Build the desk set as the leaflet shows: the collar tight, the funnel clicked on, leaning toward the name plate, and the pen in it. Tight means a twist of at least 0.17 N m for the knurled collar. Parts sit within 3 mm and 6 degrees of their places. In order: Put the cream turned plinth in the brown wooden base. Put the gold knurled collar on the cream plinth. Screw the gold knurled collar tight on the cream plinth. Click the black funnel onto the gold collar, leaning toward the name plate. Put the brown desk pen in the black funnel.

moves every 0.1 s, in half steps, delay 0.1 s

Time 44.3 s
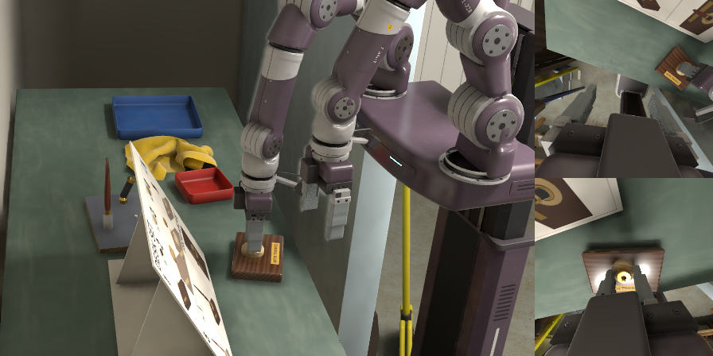C527 R508741634500600500467500594034e527618653 L537699590501600500463500593094e571581601

R498498500500384502500
R500498500500384502500
R502498500500386500500
R502498498500386500500
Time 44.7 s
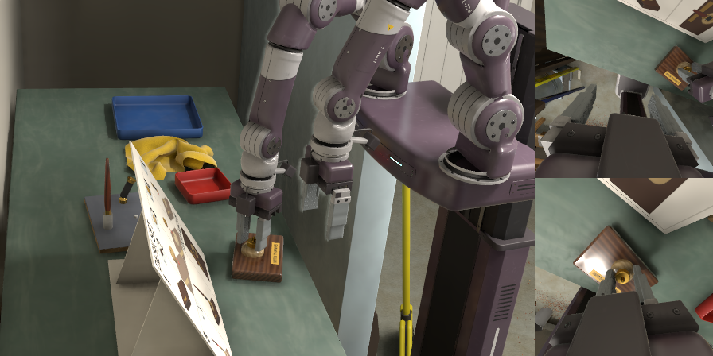C527 R508741634500600500406500535034e526618653 L537699590501600500463500593094e571581601

R500498498500386502500
R502498500500384502500
R502498500500384500500
R502498500500386500500
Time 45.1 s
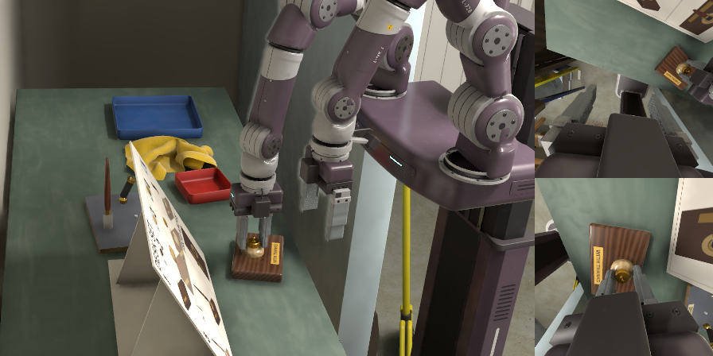C527 R508741634500600500413500450034e527618653 L537699590501600500463500593094e571581601

R502498500500386502500
R504498500500384502500
R504498502500392500466
R502498502500434500500
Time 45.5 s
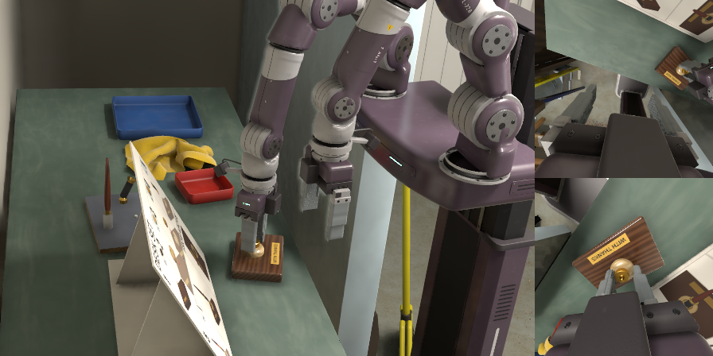C527 R508741633500600500482500402034e527618653 L537699590501600500463500593094e571581601

hold
hold
R498498498498508502500
R498498498498548500500
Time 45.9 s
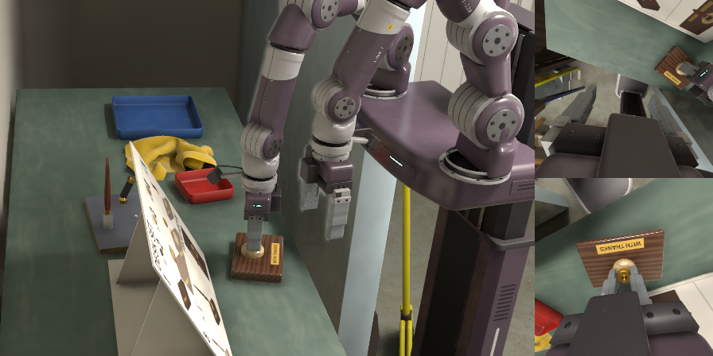C527 R508741634500600500500500400024e527618653 L538699590501600500463500593094e571581601

R498498500498592500500
R496498500500614502500
R496498500500618502500
R496498502500618500500
